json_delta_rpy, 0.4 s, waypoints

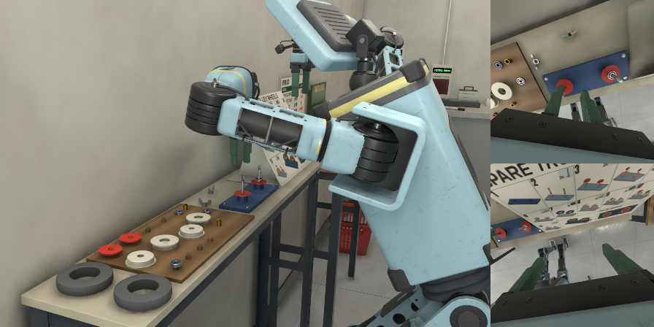R 365 -300 285, 0 0 -100, 0 -100 0, 110. L 444 6 114, 0 -1 -100, -50 -86 0, 32. Base. Camera -41 1190 421, 36 -90 -24, -93 -38 2

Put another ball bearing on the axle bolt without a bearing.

{"right": {"position": {"x": 0.0, "y": -0.1, "z": 0.2}}, "left": {"position": {"x": 28.4, "y": 148.4, "z": -65.3}, "rotation": {"roll": 0.2, "pitch": 0.1, "yaw": 0.1}}, "base": {"forward": -0.2, "left": 0.1, "turn_left": 0.0}}
